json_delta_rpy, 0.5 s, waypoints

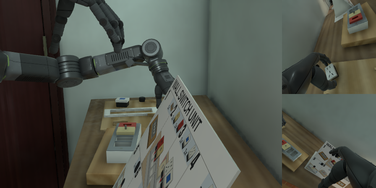R 435 -163 333, 0 0 -100, 100 0 0, 96, tips 15 -12 123, 21 106 124, 4 106 125, -13 107 122, -28 104 102. L 637 316 39, 0 0 -100, -47 88 0, 58, tips 15 -10 125, 24 -84 126, 6 -83 126, -10 -40 66, -22 -39 60. Base. Camera 508 -849 422, 4 97 -26, 100 -5 -3

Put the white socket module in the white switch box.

{"right": {"position": {"x": -0.1, "y": -0.1, "z": 0.1}, "rotation": {"roll": 0.0, "pitch": -0.1, "yaw": 0.0}}, "left": {"position": {"x": -0.1, "y": -0.2, "z": 0.2}, "grip": 0.31, "thumb": {"thumb_x": 0.4, "thumb_y": -11.2, "thumb_z": -0.7}, "index": {"index_x": 0.0, "index_y": 11.4, "index_z": 0.0}, "middle": {"middle_x": 0.0, "middle_y": 11.6, "middle_z": -1.2}, "ring": {"ring_x": 0.0, "ring_y": 0.0, "ring_z": -1.0}, "little": {"little_x": 0.1, "little_y": -0.5, "little_z": -1.0}}}
